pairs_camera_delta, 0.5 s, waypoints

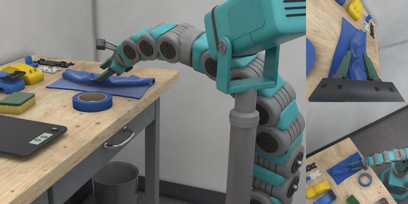R -160 -93 1370, -54 26 80, 25 -86 44, 36. Camera 1325, 0 -94 -33

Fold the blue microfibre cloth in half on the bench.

position x=+24 y=-20 z=-17 rotation rx=-6.3 ry=-1.7 rz=+2.9
